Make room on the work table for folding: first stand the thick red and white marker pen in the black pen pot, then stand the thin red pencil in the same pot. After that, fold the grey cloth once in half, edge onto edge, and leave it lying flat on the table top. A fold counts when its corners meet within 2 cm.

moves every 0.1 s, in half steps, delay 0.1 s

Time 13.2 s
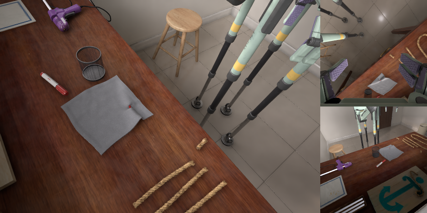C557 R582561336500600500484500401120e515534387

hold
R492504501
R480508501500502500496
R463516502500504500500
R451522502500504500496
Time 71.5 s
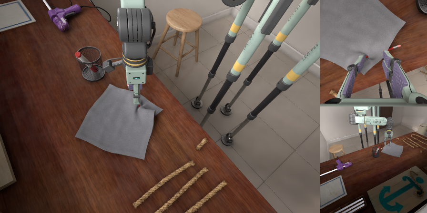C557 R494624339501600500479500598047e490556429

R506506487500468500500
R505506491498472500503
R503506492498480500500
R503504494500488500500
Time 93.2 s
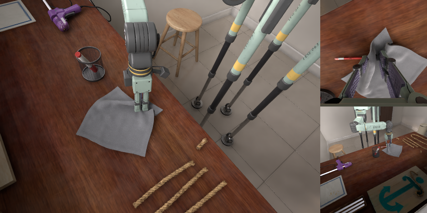C557 R497632336501600492522492403031e487574431

R501504494496500499490
R503504494496498499500
R503504494
hold
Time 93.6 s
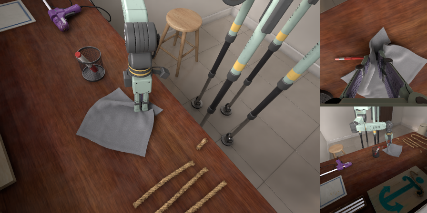C557 R498632335501599490523490403021e487574431

hold
hold
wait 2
R500506500
hold
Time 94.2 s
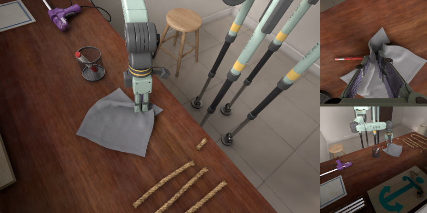C557 R498632335501599490523490403021e487574431

hold
hold
hold
R500506498502500500500
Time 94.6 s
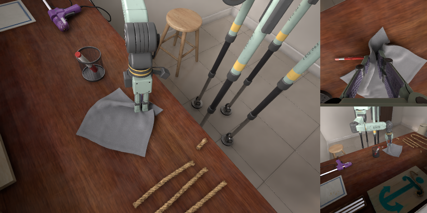C557 R498632335501599490523490403021e487574431

R501506496504500501505
R503504496506500501500
R503504494504500499509
R503506494502500500500
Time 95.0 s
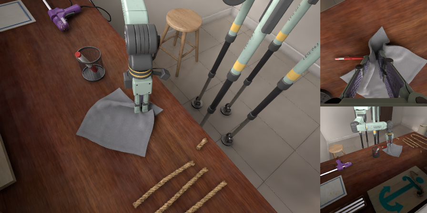C557 R498632334501600493523493403027e487573428

R501506494502500500506
R503506492502500500500
R503506492502500500507
R503504494502500500500
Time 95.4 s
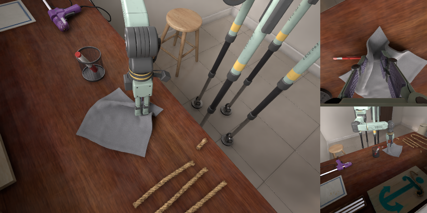C557 R498632333501600495523495403036e487573426

R501506494502500500507
R501506492
R503506492500500500508
R503506492
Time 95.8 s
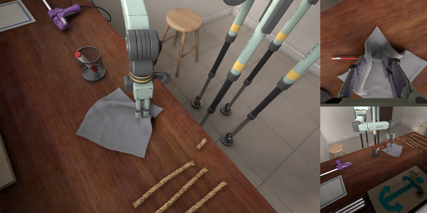C557 R498632332500600496522496403045e488573424

R503506492500500500507
R501504492
R501506492500500500507
R503506494
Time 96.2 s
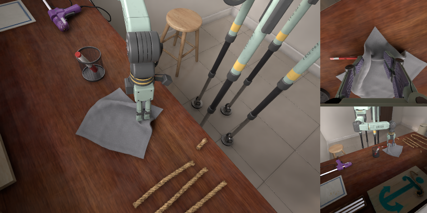C557 R498632331500600497522497403055e488572422

R503504494
R501504496
hold
R500506498
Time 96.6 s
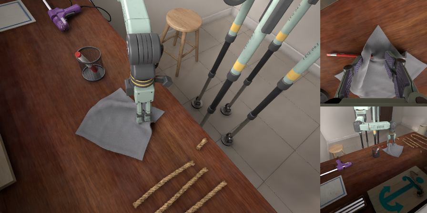C557 R499632330500600497522497403059e488572422

hold
hold
hold
R500506500
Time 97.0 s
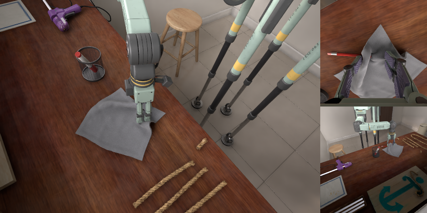C557 R499632330500600497522497403059e488573422

hold
hold
hold
hold
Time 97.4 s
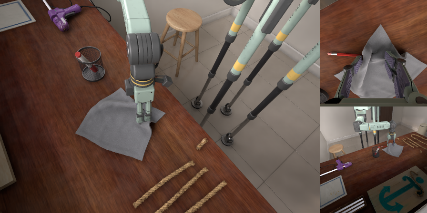C557 R499632330500600497522497403059e488573422

hold
hold
hold
hold
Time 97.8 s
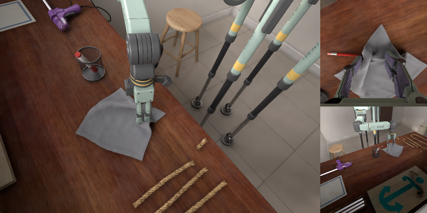C557 R499632330500600497522497403059e488573422

hold
hold
hold
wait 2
R504506499500504500500
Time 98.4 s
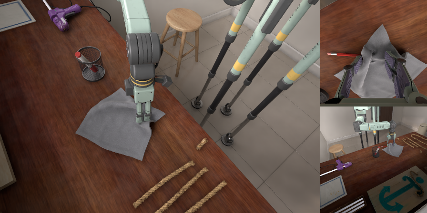C557 R499632330500600497522497403059e488573422

R504506499500506500504
R505506497500506500500
R507506497500508498508
R505504495
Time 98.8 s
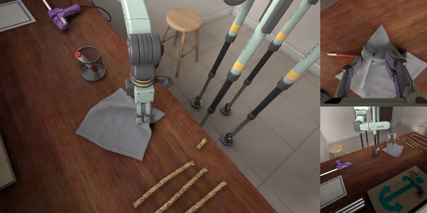C557 R499632330500600497518497402065e488572421

R503504494500504500504
R503506494500504500500
R503506494500502500505
R503504494500502500500
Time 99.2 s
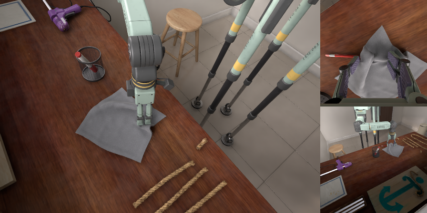C557 R500633329500600497515497401073e488572420

R501504494502502500505
R501504494
R501506494500500500505
R501506494
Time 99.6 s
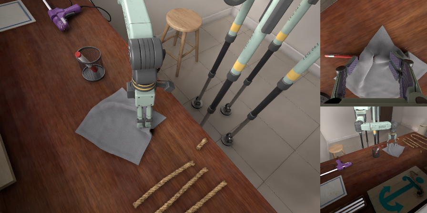C557 R500633328500600499514499401081e489572418

R501504494
hold
R500504498
R500504500
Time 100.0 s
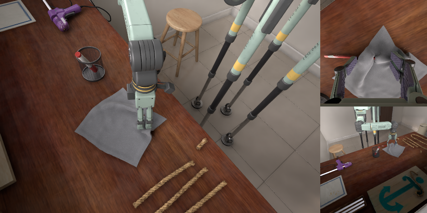C557 R500634327500600499514499401084e489572418

hold
hold
hold
R500506500500500500500
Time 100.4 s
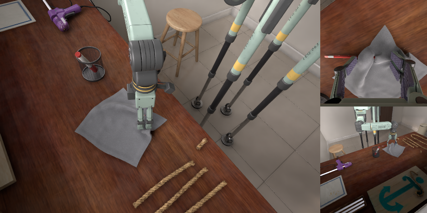C557 R500634327500600499514499401084e489573418

R500506498502500500503
R501506496
R501506496500500500508
R501506496
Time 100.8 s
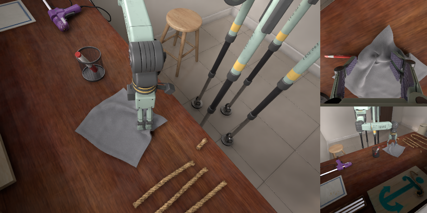C557 R500634327500600500514500401084e489572417

R501508494502500500512
R501508494
R501504494500498500509
R501504496
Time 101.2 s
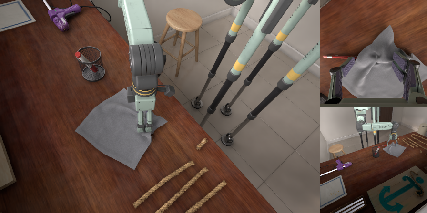C557 R500635326500600501514501401098e489573415

R501504496500500500505
R501504494
R501504494
R500504498
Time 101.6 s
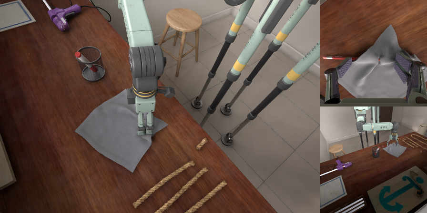C557 R501635325500600501514501401104e490573414

R500504500
hold
hold
R500504500500500500500
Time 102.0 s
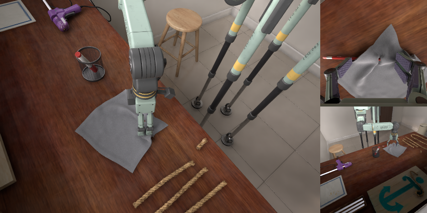C557 R500635324500600501514501401105e490573414

hold
R500504500500500500497
R500504500500500500509
hold
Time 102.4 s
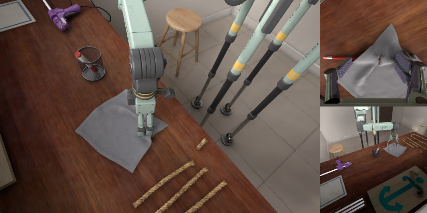C557 R500636325499600501514501401104e490573413

hold
hold
hold
hold
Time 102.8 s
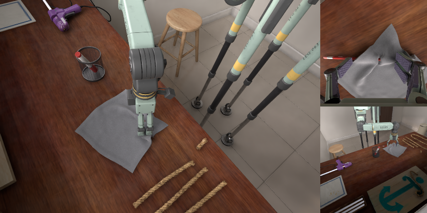C557 R500636325499600501514501401105e490573414

hold
hold
hold
hold
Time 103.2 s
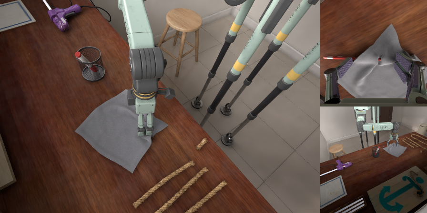C557 R500636324499600501514501401104e490573414

hold
hold
hold
hold
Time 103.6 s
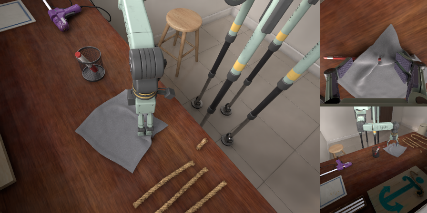C557 R500636324499600501514501401104e490573414

hold
hold
hold
hold
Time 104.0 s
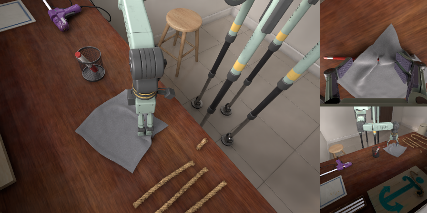C557 R500636324499600501514501401105e490573414

hold
hold
hold
hold
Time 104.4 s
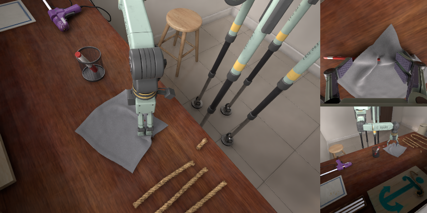C557 R500636324499600501514501401104e490573414

hold
hold
hold
hold
